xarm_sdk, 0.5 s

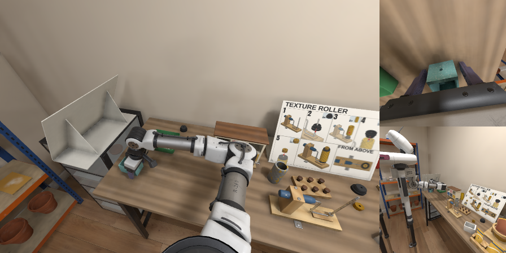R 606 320 18, 4 25 -97, -99 14 0, 78. Base. Camera 254 14 614, 75 12 -65, 16 -99 0
arm.set_servo_cartesian([606.1, 320.3, 18.1, 180.0, 14.8, -98.1])
arm.set_gripper_position(605)
base.move(0.0, 0.0, 0.0)

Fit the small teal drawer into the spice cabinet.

arm.set_gripper_position(232)
base.move(-0.1, -0.1, 0.0)
